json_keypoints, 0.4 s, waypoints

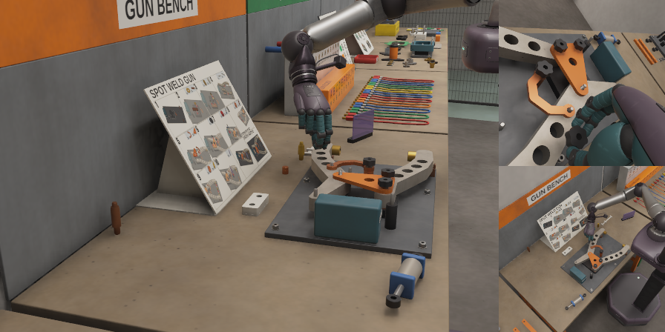R 457 167 112, 0 0 -100, -55 84 0, 20, tips 15 27 124, 24 64 125, 6 61 125, -10 43 56, -22 42 51. Base. Camera 191 1428 487, 31 -90 -32, -95 -32 -1
{"arm": {"points": [457.4, 167.5, 232.1, 467.9, 150.3, 112.1, 445.9, 184.0, 112.1], "thumb": [15.3, 27.1, 123.9], "index": [23.6, 63.6, 125.2], "middle": [5.6, 61.1, 125.0], "ring": [-10.0, 42.9, 55.8], "little": [-21.8, 41.5, 50.5]}, "base": [0.0, 0.0, 0.000]}

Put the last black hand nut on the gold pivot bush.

{"arm": {"points": [406.5, 238.1, 246.5, 415.4, 230.8, 126.4, 394.8, 246.0, 126.6], "thumb": [16.4, 40.7, 120.1], "index": [22.3, 55.7, 123.5], "middle": [6.4, 55.9, 123.1], "ring": [-10.2, 43.1, 55.6], "little": [-21.4, 41.5, 50.4]}, "base": [-0.1, 0.1, 0.000]}
